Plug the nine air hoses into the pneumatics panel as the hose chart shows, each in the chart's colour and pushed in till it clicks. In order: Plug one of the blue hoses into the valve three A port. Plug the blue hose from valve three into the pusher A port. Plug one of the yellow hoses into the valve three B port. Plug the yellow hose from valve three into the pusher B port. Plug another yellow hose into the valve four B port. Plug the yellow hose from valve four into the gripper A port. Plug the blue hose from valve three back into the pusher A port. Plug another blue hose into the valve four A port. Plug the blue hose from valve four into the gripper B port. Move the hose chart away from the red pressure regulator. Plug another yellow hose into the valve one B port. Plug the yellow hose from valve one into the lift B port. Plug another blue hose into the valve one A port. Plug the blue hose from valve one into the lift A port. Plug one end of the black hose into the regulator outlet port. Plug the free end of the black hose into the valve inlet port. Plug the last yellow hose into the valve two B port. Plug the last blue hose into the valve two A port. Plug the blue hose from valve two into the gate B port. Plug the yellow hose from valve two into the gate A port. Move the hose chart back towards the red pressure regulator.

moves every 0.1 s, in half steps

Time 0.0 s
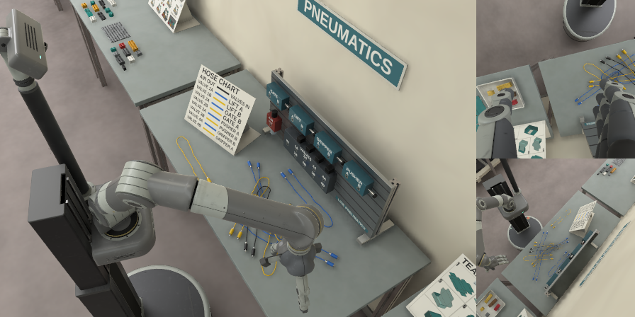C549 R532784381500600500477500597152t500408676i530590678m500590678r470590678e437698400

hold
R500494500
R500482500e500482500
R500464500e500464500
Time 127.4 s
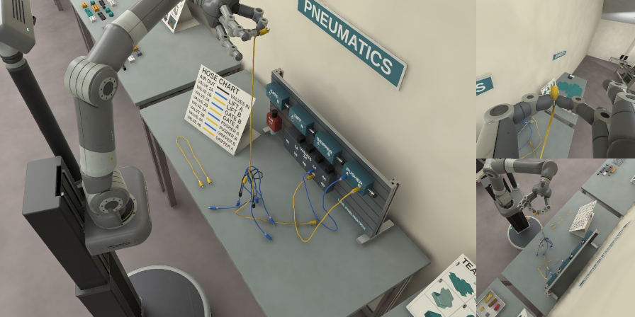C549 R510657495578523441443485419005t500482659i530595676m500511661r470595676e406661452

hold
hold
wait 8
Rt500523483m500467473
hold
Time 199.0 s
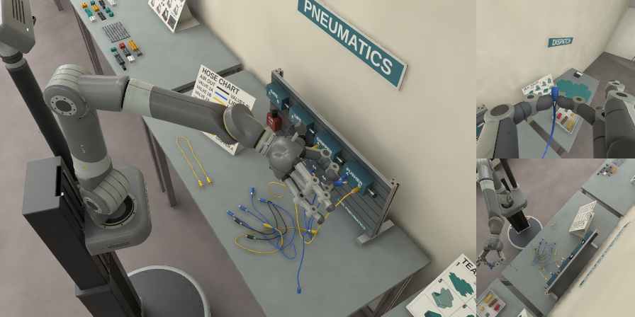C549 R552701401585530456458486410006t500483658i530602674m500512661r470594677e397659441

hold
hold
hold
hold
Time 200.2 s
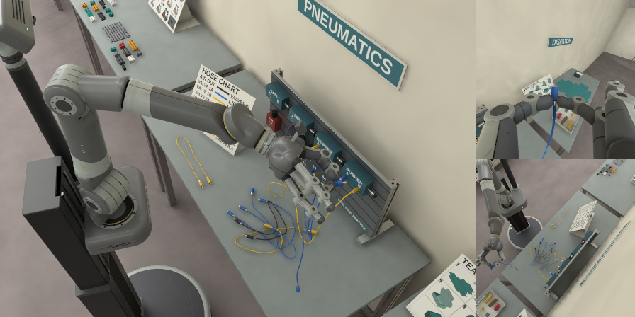C549 R552701401585530456458486410006t500483658i530602674m500512661r470594677e397659441

R494528508503512503500
R483548516503518505500
R471560525504522507500t500512492i500506496m500481488r500501499
R455558535506516507500t500514491m500478486
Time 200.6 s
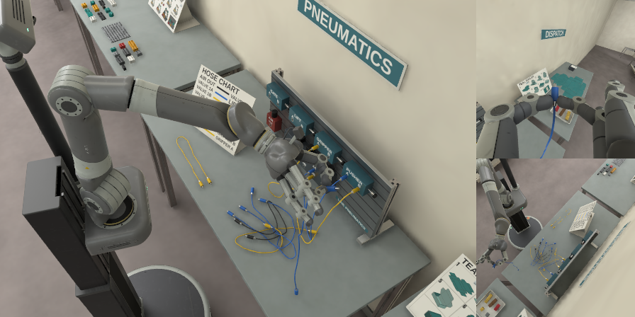C549 R548711404577535447448487416006t500483658i530602674m500512661r470594677e400660440

R442552543504508507500t500516489m500475483
R435544548503500505500t500518488m500472480
R434542551503494505500t500520486m500469477
R440546559503488505500t500522484m500467474
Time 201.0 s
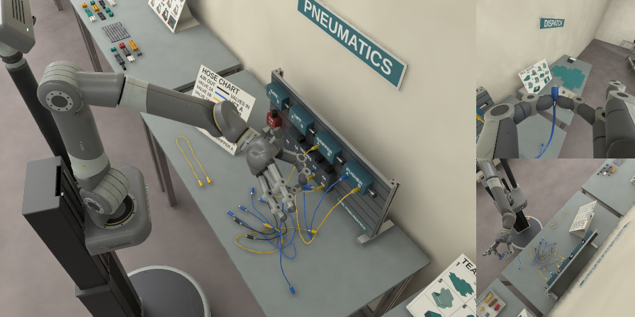C549 R535721415576539447448487416005t500483658i530603673m500512661r470595676e390659445

R448552568503482505500e447504527
R458560576505476505500
R466566582503472505500
R478570588504466507500
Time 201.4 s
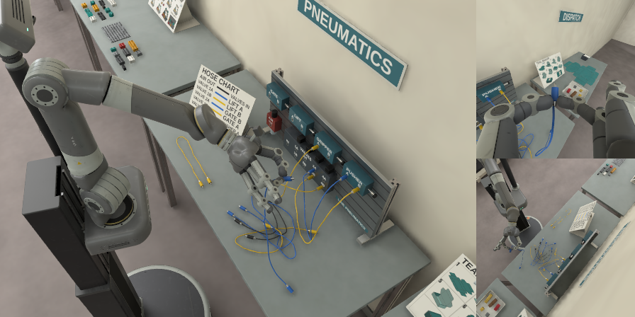C549 R525734432582542462464488408005t500483658i530603673m500512661r470595676e380660449

R485572586504464507500
R493572584503464505500
R500572578503466505500
R507574574503468505500
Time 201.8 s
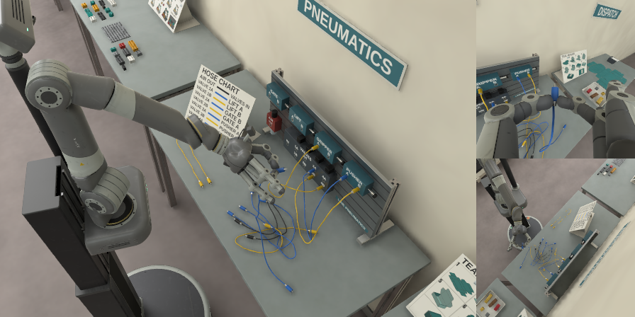C549 R523750451587546485489488401005t500483658i530603673m500512661r470595676e384660446

R516578574503468503500
R520584577501466504500
R526590576501466504500
R530594575503470505500
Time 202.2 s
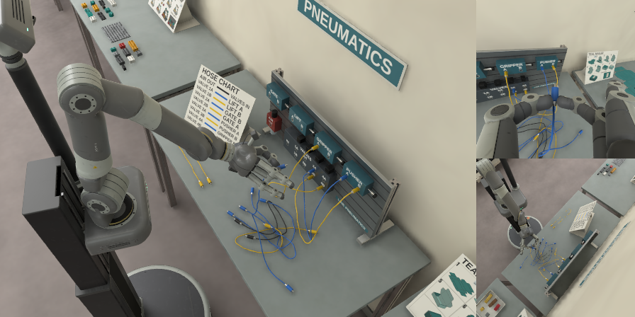C549 R527769468587549506514488402005t500483658i530603673m500512661r470595676e406660442

R531600571504474509500
R533604562503480514500
R531610546506486517500
R532612531510486518500e624564460
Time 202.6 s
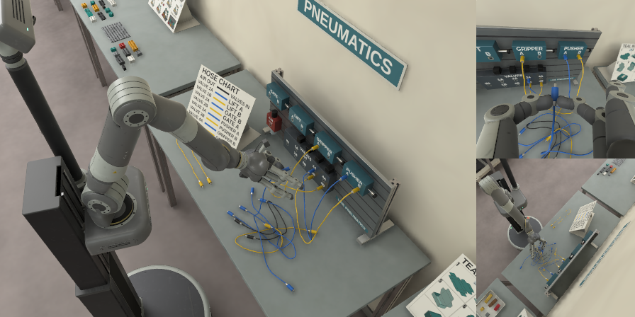C549 R533792482579557521529494405005t500483658i530603673m500512661r470595676e435669439

R533606517516484517500
R534600506518480516500
R533602509514478523500e589586425
R531610517508478533500e582592439
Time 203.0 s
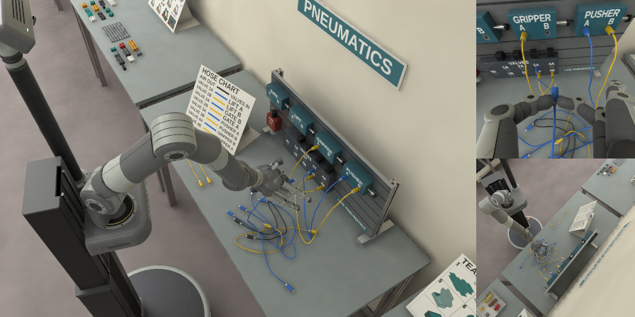C549 R540816486566565538542509410005t500483658i530603673m500512661r470595676e458686425

R540612530502482533500e579596471
R556604538499490523500e577594511
R567584542497496513500
R574562542497498505500t500523484m500465472
